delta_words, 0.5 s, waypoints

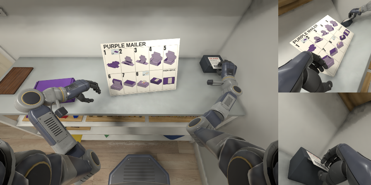R 523 536 571, 21 62 76, 17 -79 60, 19, tips 15 30 124, 21 64 125, 4 63 125, -12 64 121, -28 65 109. L -216 475 311, 28 94 21, -56 34 -76, 34, tips 15 -22 124, 21 -71 125, 4 -71 125, -12 -72 122, -28 -74 109. Base. Head 0 55. Camera 1414, 0 82 57, 100 0 0

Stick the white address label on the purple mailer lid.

R up 1 close 14t500505500i500491500m500490500r500492500l500490500 L right 0 open 1t500500500i499500500m500500500r500500500l500499500 B500500500 E501499
